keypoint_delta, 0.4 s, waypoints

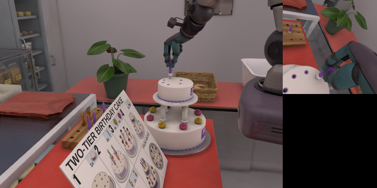R 112 233 972, -7 100 3, -54 -7 84, 1, tips 15 38 124, 24 53 126, 5 55 125, -10 43 56, -22 42 51. Base. Camera 539, -1 35 94, 100 2 0

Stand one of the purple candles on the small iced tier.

R500511500497500505502501497t502513495i498491496m500494497r500500500l500500500
